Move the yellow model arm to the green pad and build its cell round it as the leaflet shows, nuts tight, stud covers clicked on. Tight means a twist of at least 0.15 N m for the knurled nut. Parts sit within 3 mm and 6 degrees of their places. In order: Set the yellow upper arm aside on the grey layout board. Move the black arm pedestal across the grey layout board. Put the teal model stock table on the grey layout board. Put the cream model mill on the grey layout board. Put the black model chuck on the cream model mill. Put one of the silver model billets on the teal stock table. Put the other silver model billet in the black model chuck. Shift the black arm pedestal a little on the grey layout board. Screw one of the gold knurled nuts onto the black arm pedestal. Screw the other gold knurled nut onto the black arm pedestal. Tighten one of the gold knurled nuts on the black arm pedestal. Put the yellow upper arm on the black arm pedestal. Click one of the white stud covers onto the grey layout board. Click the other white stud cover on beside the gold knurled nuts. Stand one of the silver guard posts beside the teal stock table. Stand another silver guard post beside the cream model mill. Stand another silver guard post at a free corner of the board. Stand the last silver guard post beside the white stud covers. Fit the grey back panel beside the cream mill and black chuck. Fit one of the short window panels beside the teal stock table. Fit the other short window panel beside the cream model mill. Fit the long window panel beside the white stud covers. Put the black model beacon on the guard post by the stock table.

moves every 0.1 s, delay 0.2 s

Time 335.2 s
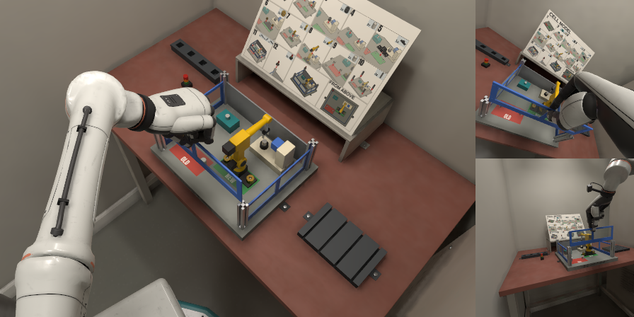C558 R476679373510599504581489558000t522557676i525575678m509564589r486560580l469559573e454615244

R500502501
R501502500
R502501499501500501500
R502500499
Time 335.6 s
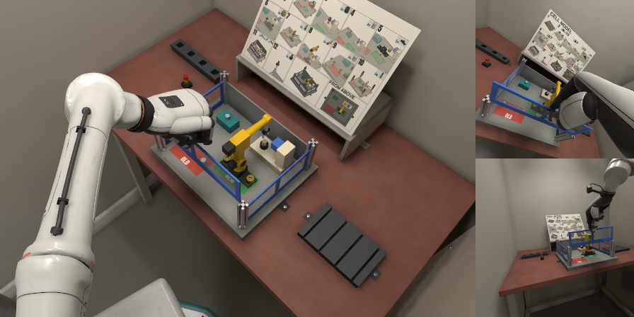C558 R475680373510599504581490558000t522557676i525575678m509564589r486560580l469559573e454615244

R502500499
R502500500
R502500500501500500500
R501501498
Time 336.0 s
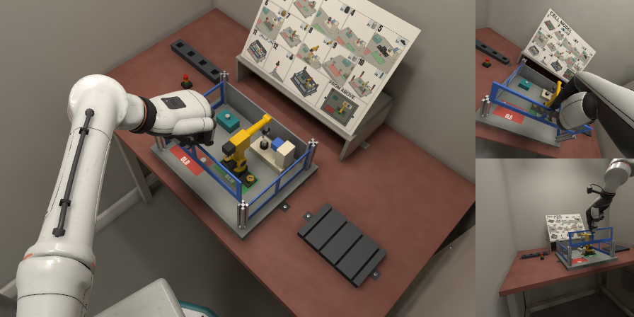C558 R476681373509599504581490558000t522557676i525575678m509564589r486560580l469559573e453615244

R501502496501500501500t506520492
hold
hold
R500499499
